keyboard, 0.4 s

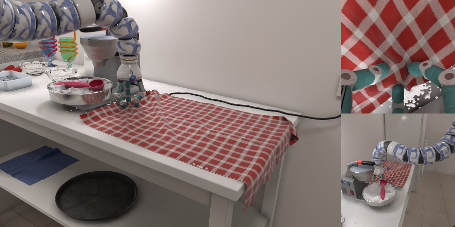R -139 390 1104, 0 100 1, -96 0 27, 32, tips 0 -23 146, 21 12 147, -21 12 147. Camera 406, 1 36 93, 100 -3 0

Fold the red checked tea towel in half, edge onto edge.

> x14 thumb 0 6 0 index -5 -4 0 middle 4 -2 0
